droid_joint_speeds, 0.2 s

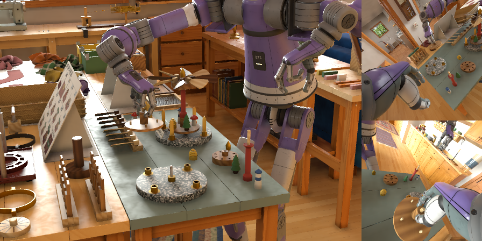R joints 89 36 -71 73 107 -78 -71, 518 -119 208, -1 -1 -100, -21 98 0, 17, tips 15 30 124, 24 62 126, 5 62 125, -10 42 56. L joints 106 99 -81 124 108 -60 -24, 360 326 328, 0 0 -100, -70 71 0, 44, tips 15 -17 124, 23 -76 125, 6 -76 126, -10 -40 66. Torso joints 482. Base. Camera 1581 1000 701, -70 -63 -32, -67 75 -2

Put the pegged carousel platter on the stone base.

[0.06, -0.72, -0.11, -0.52, -0.14, 0.18, 0.19, 0.98, 0.008, 0.000, 0.000, 0.000, 0.000, 0.000, 0.000, 0.000, 0.000, 0.000, 0.005, 0.000, 0.00, 0.00, 0.00, 0.00, -0.01, 0.00, 0.01, 0.54, 0.000, 0.000, 0.000, 0.000, 0.000, 0.000, 0.000, 0.000, 0.000, 0.000, 0.000, 0.000, 0.001, 0.000, 0.000, 0.00]
